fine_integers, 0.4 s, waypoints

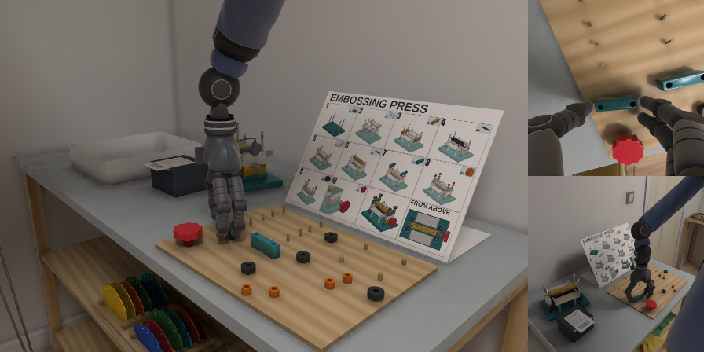R 546 -266 41, -1 0 -100, -30 -96 0, 76, tips 0 -50 176, 15 48 178, -15 48 178. Base. Camera 107 -975 389, 58 76 -29, 79 -61 0
54598,-26606,4063,31042,-4708,-101,7565,0,-4976,17632,1517,4836,17772,-1517,4841,17806,0,0,0

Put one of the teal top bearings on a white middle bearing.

54605,-26666,3555,31050,-4711,-63,7630,0,-5003,17632,1517,4879,17775,-1517,4884,17809,-3,2,1
